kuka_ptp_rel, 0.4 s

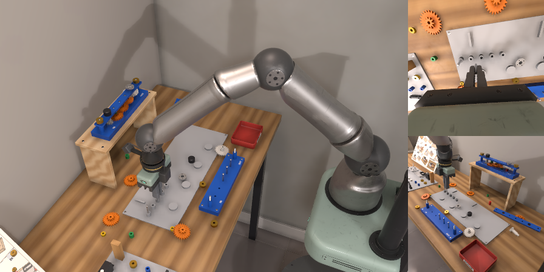R joints -16 41 11 87 -9 52 32, 579 228 65, 1 0 -100, -4 -100 0, 4. Torso joints 494. Camera 122 903 1025, 30 -67 -67, -92 -39 -2

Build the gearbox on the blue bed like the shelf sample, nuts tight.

PTP_REL {A1 4.52, A2 -11.77, A3 -0.36, A4 20.04, A5 1.52, A6 -8.39, A7 -1.30}
GRIP(0.5)
